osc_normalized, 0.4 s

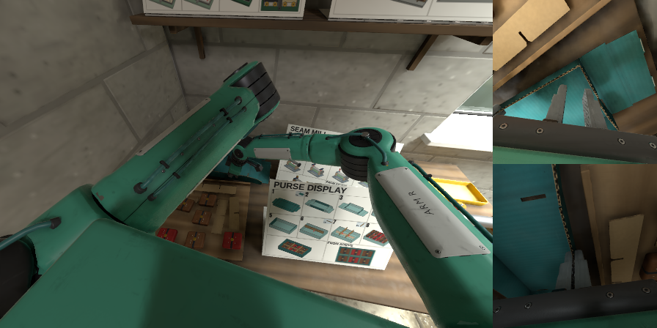R 567 236 907, 2 35 -94, -99 -11 -7, 2. L 578 385 936, 4 1 -100, 57 82 3, 24. Base. Head 17 49. Camera 131 24 1529, 63 19 -75, 29 -96 0

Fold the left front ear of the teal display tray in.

[0.000, 0.000, 0.000, 0.000, 0.000, 0.000, 1.00, -0.057, -0.013, 0.003, 0.011, -0.021, -0.403, 0.56, 0.000, 0.000, 0.000, 0.000, 0.000]
